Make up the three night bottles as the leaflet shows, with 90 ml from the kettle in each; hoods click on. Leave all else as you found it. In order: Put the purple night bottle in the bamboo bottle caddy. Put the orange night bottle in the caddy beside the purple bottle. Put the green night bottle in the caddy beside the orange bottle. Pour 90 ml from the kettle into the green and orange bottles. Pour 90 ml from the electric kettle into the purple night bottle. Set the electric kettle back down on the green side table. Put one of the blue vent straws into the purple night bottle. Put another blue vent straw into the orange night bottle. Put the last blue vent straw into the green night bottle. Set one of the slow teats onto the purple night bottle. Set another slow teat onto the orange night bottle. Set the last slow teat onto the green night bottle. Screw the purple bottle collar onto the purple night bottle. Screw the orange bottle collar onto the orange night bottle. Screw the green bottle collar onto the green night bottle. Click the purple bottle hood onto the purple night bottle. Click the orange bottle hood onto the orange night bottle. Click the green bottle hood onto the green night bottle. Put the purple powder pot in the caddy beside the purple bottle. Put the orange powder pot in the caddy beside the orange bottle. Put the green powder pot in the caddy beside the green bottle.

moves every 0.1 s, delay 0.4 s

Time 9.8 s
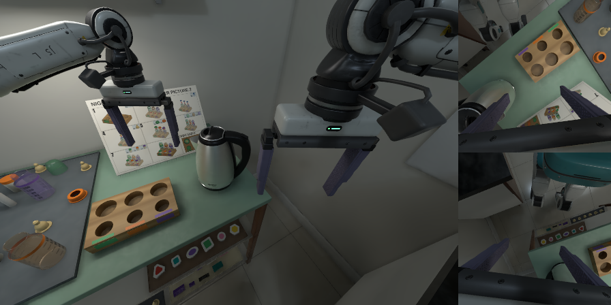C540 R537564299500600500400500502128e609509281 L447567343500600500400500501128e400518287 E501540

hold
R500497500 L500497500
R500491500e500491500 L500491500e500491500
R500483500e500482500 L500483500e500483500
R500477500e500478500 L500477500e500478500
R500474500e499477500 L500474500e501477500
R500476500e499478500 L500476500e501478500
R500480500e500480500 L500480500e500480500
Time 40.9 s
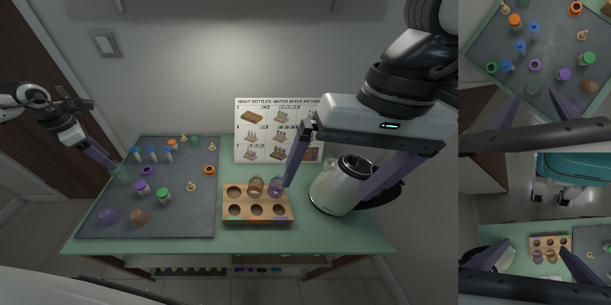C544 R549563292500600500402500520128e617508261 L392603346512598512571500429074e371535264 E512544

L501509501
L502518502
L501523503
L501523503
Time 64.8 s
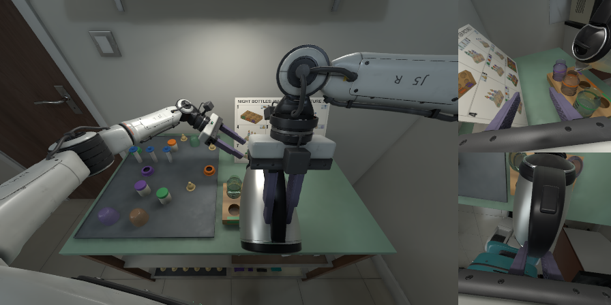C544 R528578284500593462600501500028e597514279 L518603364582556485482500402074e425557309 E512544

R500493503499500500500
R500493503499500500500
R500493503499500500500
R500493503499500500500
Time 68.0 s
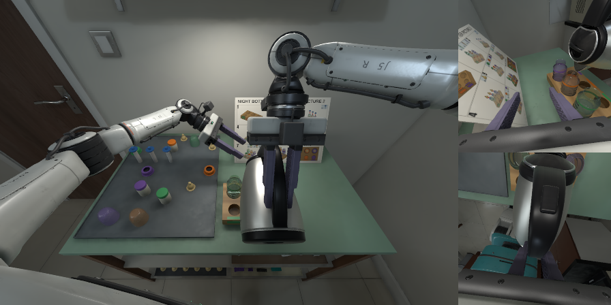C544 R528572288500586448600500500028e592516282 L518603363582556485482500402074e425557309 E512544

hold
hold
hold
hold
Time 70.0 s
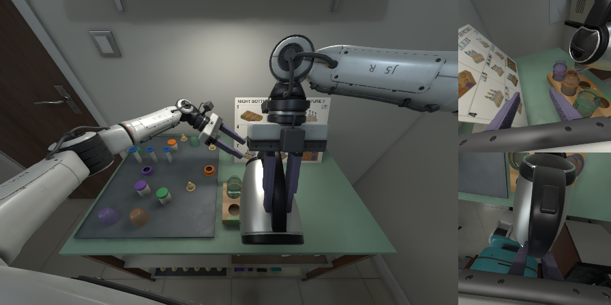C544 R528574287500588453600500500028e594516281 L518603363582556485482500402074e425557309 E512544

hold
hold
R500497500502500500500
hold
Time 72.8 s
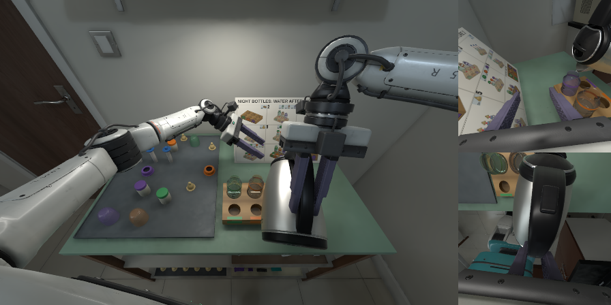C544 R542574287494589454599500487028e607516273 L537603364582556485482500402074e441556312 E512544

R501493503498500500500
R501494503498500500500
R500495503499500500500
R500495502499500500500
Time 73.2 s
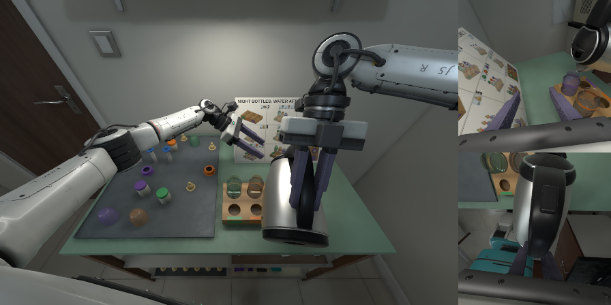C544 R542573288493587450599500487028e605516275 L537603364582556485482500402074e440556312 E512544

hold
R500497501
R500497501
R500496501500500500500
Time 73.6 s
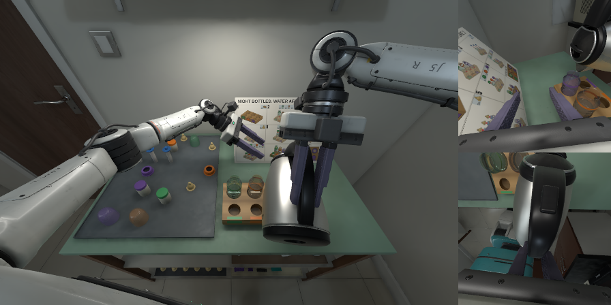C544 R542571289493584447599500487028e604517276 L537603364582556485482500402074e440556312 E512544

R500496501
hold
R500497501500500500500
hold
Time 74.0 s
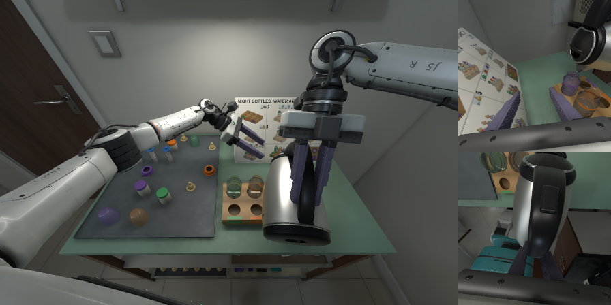C544 R542571289493584446599500487028e603517276 L537603364582556485482500402074e440556312 E512544

R500497501
R500496501
R500496501500500500500
hold
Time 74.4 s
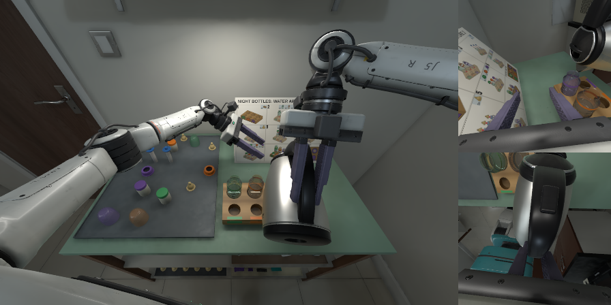C544 R542570290493584446599500487028e603517276 L537603364582556485482500402074e440556312 E512544

R500497501
Re499494499
Re498491499
R500497501500500500500e498490498
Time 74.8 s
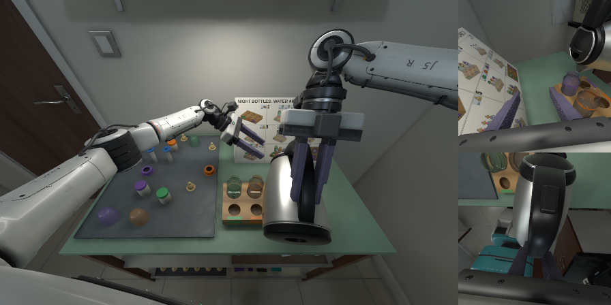C544 R542570290493583445599500487028e603517277 L537603364582556485482500402074e441556312 E512544

Re498491498
R499496501
hold
hold
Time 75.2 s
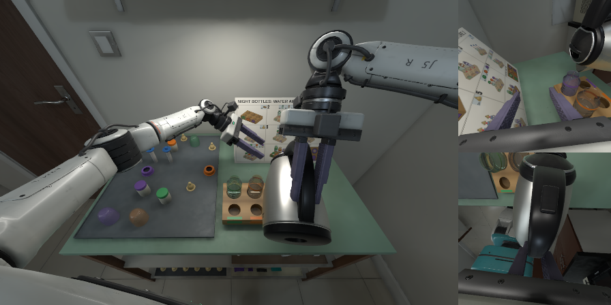C544 R542570290493583444599500487028e602516276 L537603364582556485482500402074e441556312 E512544

hold
hold
hold
hold
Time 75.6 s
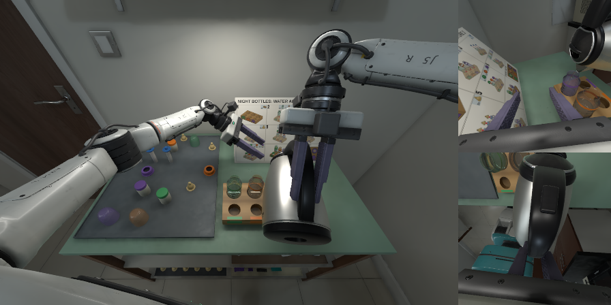C544 R542570290492582444599500487028e601513276 L537603364582556485482500402074e441556312 E512544

hold
hold
hold
hold
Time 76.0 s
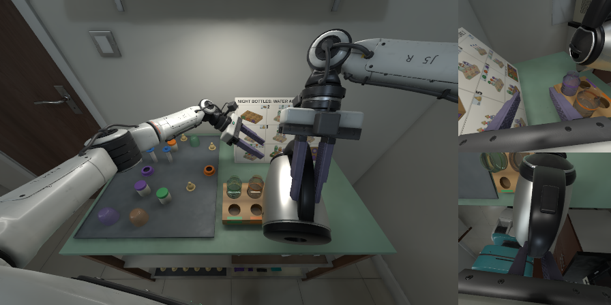C544 R542570290492582444599500487028e601513276 L537603364582556485482500402074e441556312 E512544

hold
hold
hold
hold
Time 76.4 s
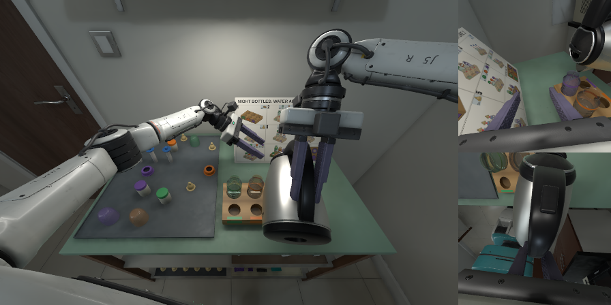C544 R542570290492582444599500487028e601513276 L537603364582556485482500402074e441556312 E512544

hold
hold
hold
hold
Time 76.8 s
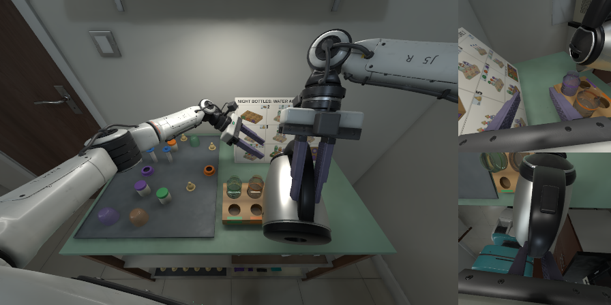C544 R542570290492582444599500487028e601513276 L537603364582556485482500402074e441556312 E512544

hold
hold
hold
R500498500
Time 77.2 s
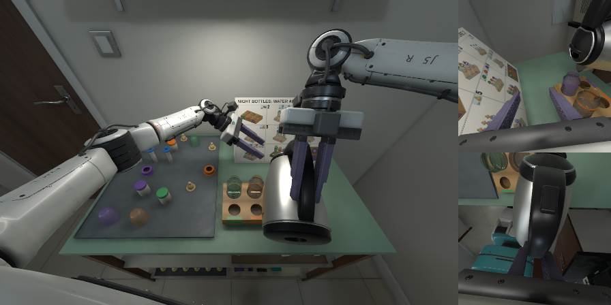C544 R542570290492582444599500487028e601513276 L537603364582556485482500402074e441556312 E512544

R500501498503500500500
R499503495505500500500
R499504494506500499500
R499504494506500499500
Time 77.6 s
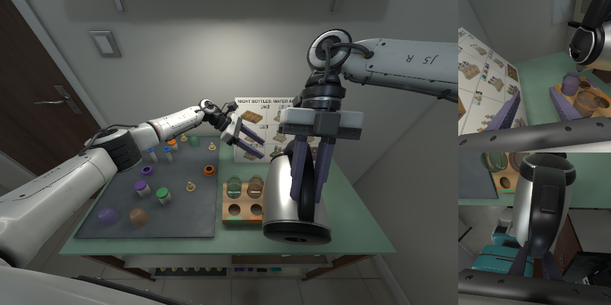C544 R542570290492582444599500487028e601513276 L537603364582556485482500402074e441556312 E512544

R499502496
hold
hold
hold
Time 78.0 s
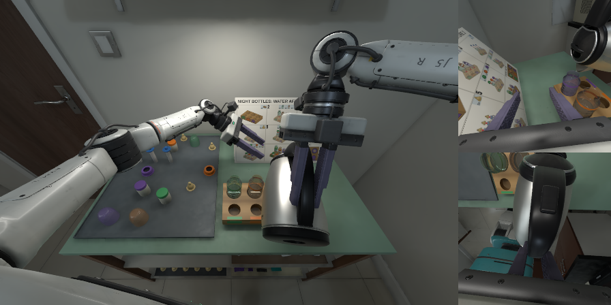C544 R542572289493586449599500487028e604513274 L537603364582556485482500402074e440556312 E512544

hold
hold
hold
hold
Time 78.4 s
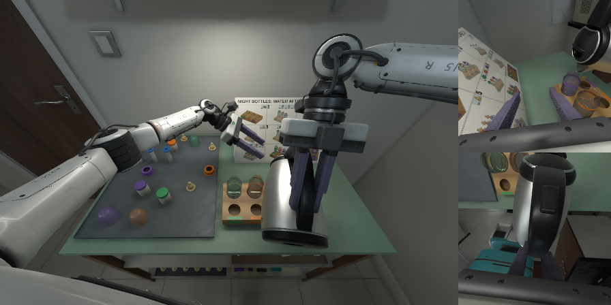C544 R542573287493587451599501487028e605513273 L537603364582556485482500402074e441556312 E512544

hold
hold
hold
hold
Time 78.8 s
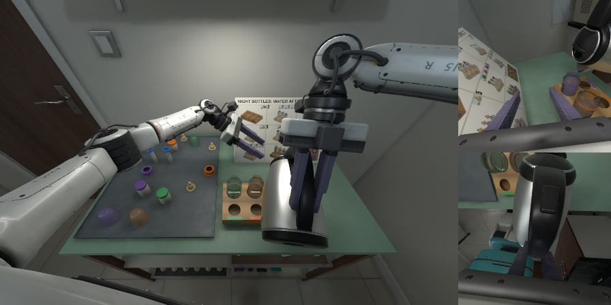C544 R542573287493587451599501487028e605513274 L537603364582556485482500402074e441556312 E512544

hold
hold
hold
hold
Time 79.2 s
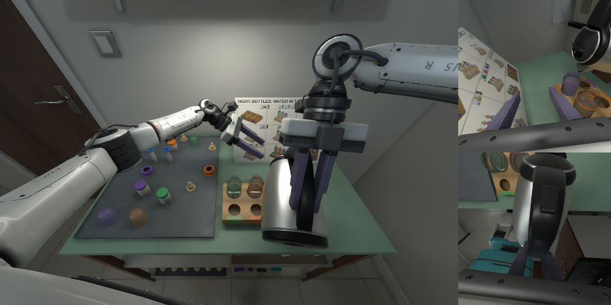C544 R542573287493587451599501487028e605513274 L537603364582556485482500402074e441556312 E512544

hold
hold
hold
R504491502502500499500 L483498502500499501460
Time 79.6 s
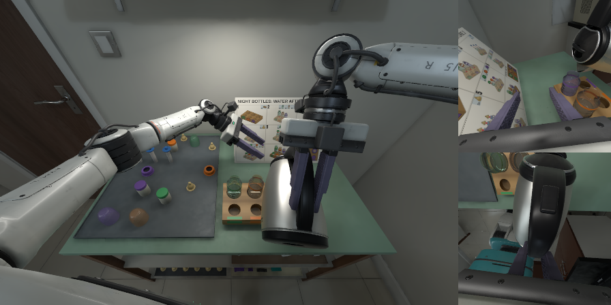C544 R542573287493587451599501487028e605513274 L537603364582556485482500402074e441556312 E512544

R509486503 L464497504501497503460
R517490505503499499500 L452497506501493506460e454489496
R525500506504496500500 L448499507501489509500
R531507508507494499500 L445500509500486512466
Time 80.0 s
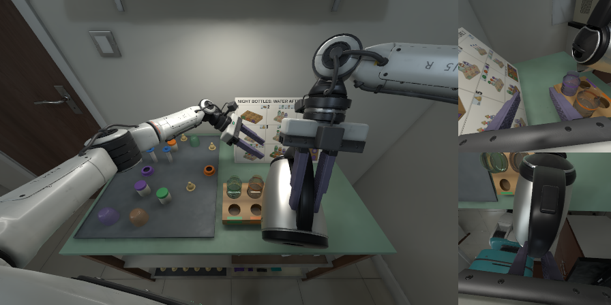C544 R542573287493587451599501487028e605513274 L537603364582556485482500402074e441556312 E512544

R532510509510493499500 L444500509500484514500
R527509509511492499500 L444500509499483515500
R523508508511491500500 L443500508498482515500
R521508508511491500500 L443500507497483514500
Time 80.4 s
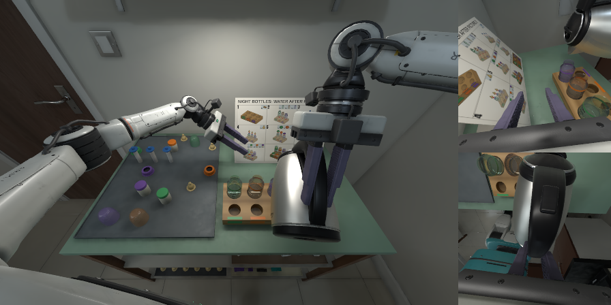C544 R549571289495589454599500490028e609512270 L518602366577563495493500400044e422552310 E512544

R520508508511491500500 L443501507496483514500
R519508508511491501500e515503482 L443501507494483514500e487481492
R518509509511492502500e516504480 L442500506493483514500
R518509509512492502500e516506479 L442499505493482514500
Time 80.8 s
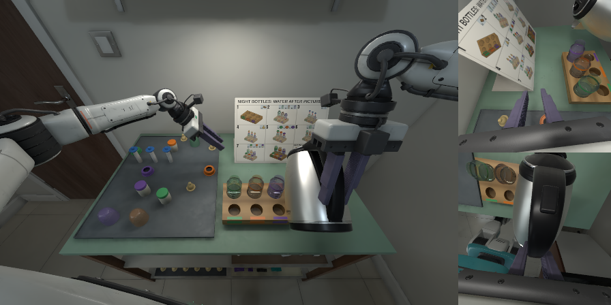C544 R560576293500594466600500500028e617514264 L496603370563577510516500401032e405543304 E512544

R518509508512491502500e516508478 L443500505493482513500
R518509508511491502500e516510477 L445501504492484512500
R517509508511492503500e515512476 L449501504492486510500
R517509508511492504500e515512473 L456501504494490507500
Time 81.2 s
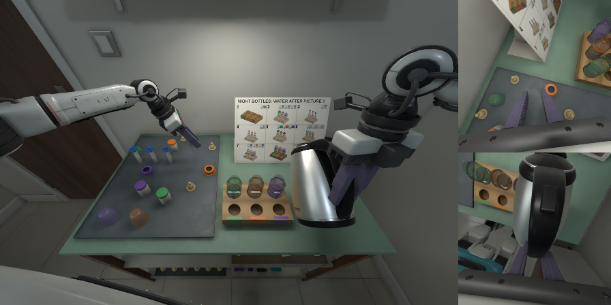C544 R570582297502599484599500516028e624516256 L467603373538591518545499410032e398535300 E512544

R517509508512492504500e513512472 L464501502497494505500
R516509508512492504500e512512471 L479501500499497503500
R515509508511491504500
R516510507511491505500 L500500500
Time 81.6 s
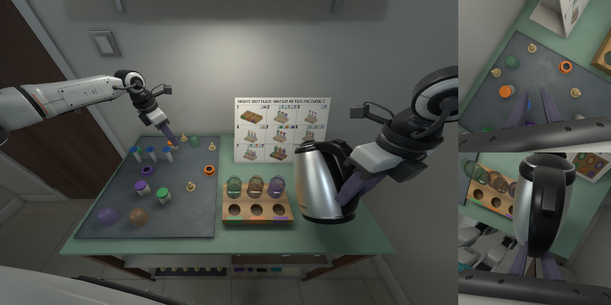C544 R578587300501600498596500528028e631521246 L445603375519597515564499423032e397531299 E512544

R516510507511492506500
R514509507511492506500
R514508508511492506500
R515508508511492506500
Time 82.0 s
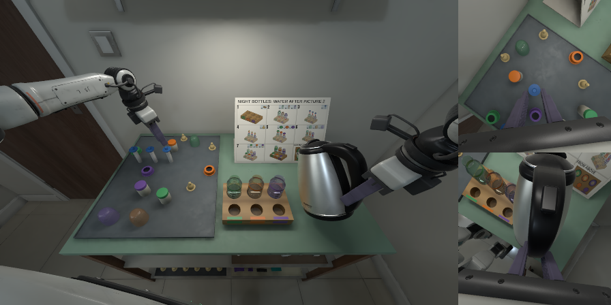C544 R585593304494599513591500541028e636526234 L433604376512598512570500429032e396531298 E512544

R515509507510492506500
R514509506510492507500
R514508507510492508500
R515508507510492508500
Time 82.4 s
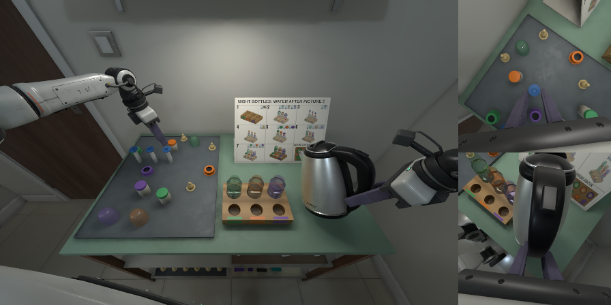C544 R592599307484595525585500553028e639532222 L433604376512599512570500429032e396531298 E512544

R515509506510492507500
R515509506510492507500
R515508506509492508500
R514508505508492509500
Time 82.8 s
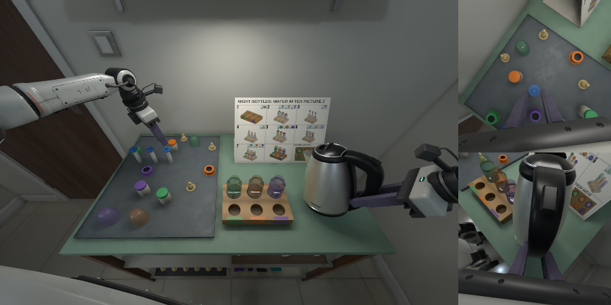C544 R600605310469588535576501565028e640535215 L433604376512598512570500429032e396531298 E512544

R514509505508492509500
R514509505507494507500
R514508505506495506500
R511507505505497505500
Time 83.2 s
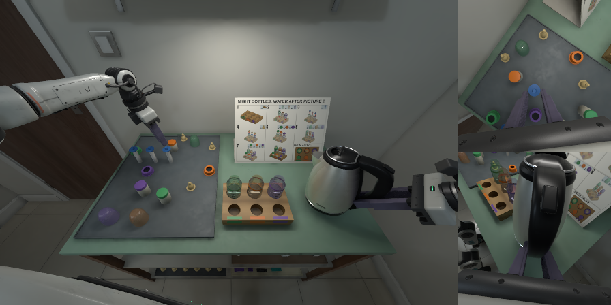C544 R607611313454579540566501575028e640537214 L433604376512598512570500429032e396531298 E512544

R509505504503499503500
R505501501
hold
hold
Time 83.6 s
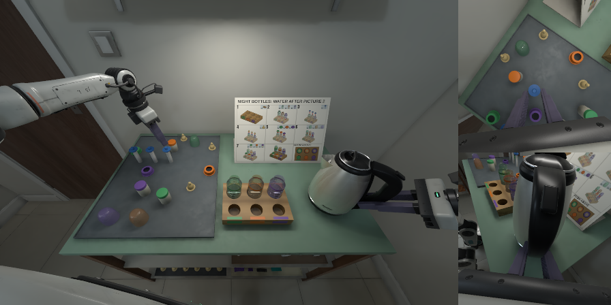C544 R613616315442571540557500582028e639540219 L433604376512598512570500429032e396531298 E512544

hold
hold
R499500500 L500507501
R499503499 L500515501
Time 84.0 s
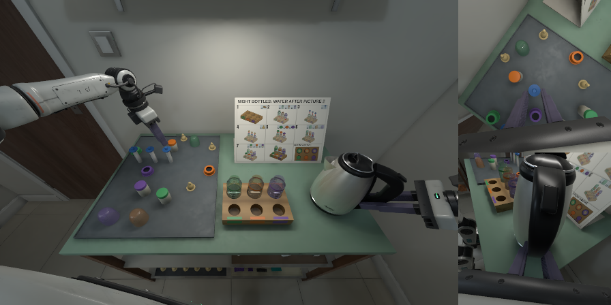C544 R616619316441570541556500583028e639542222 L433604376512599512570500429032e396531298 E512544

R499504499501499502500 L500517501
R499502500 L501515501
R499502499 L501513501
R500503499 L500510501
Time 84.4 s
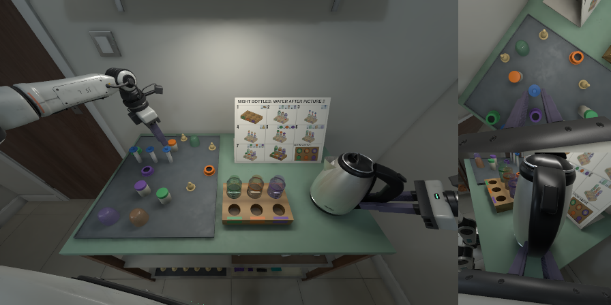C544 R616619317441570541556499583028e639542222 L433605376512598512570500429032e396531298 E512544

L500506500
hold
hold
hold
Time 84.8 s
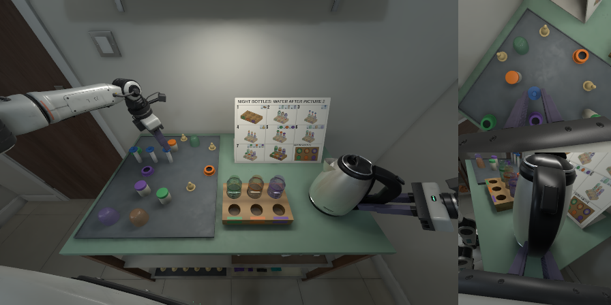C544 R616621317439568541556500583028e639543223 L433612377512599512570500429032e397534299 E512544

R500498500
hold
hold
hold
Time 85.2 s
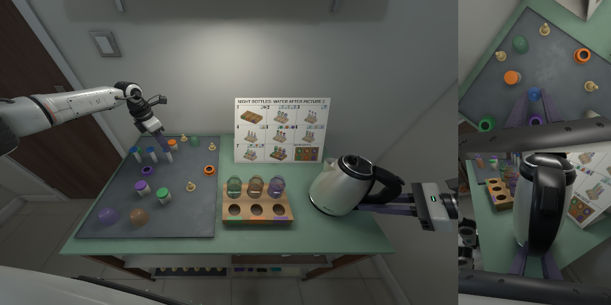C544 R616621317439568541556500583028e639543224 L433614377512598512570500429032e398535300 E512544

hold
R500498499501500500500
hold
hold
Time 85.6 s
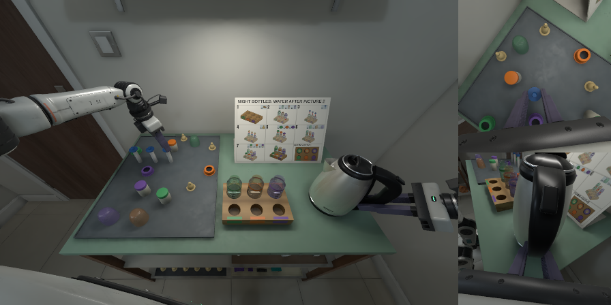C544 R616621316439568541556500583028e639543223 L433613377512598512570500429032e397535300 E512544

R500498500
R500500500500500500527 L500500500500500500478
hold
hold
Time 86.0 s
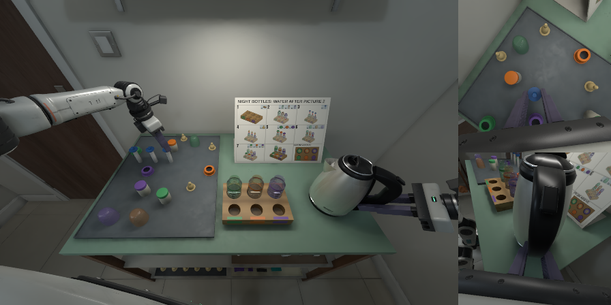C544 R616621316440568541556500583028e639543223 L433613377512598512570500429032e398535299 E512544

hold
hold
hold
R500500500
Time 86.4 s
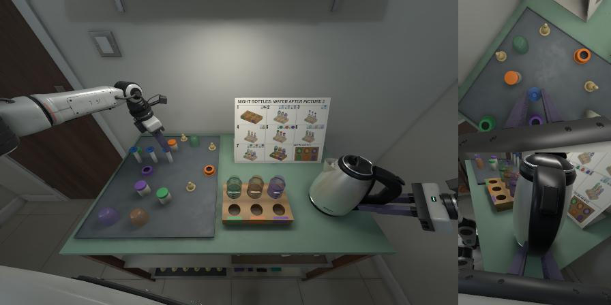C544 R616621317440568541556500583038e639543223 L433613377512598512570500429032e398535300 E512544

hold
L500497500
L500484500
L499470500
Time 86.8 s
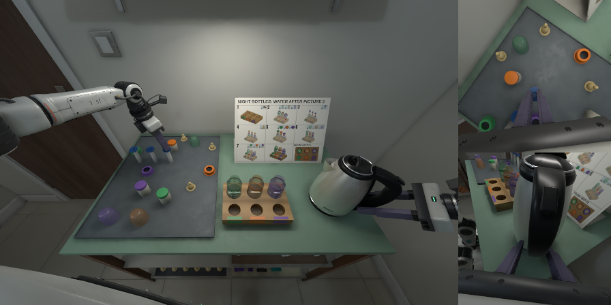C544 R616621316440568541556500583055e639543223 L433613377512598512570500429012e398535300 E512544

L500461500
L501459499
L505468498
L511480496
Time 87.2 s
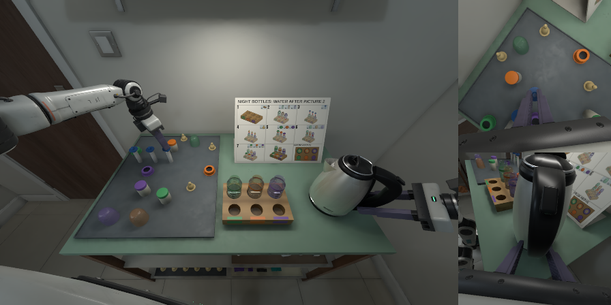C544 R616621316440568541556500583055e639543223 L433610377512598512570500429012e397534299 E512544

R503497497 L524487490
R508493494 L536490485
R514486490 L543492482
R519480488 L546493480e510492506
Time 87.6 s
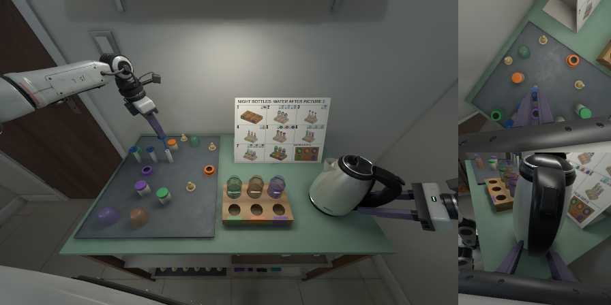C544 R616621317440568541556500583055e639543223 L434594377512598513570500429012e397528299 E512544

R520477486 L548494480499501499500e513490507
R519478486 L548494480e516492509
R516482489 L548495479500501500500
R512487493 L548495479500501500500
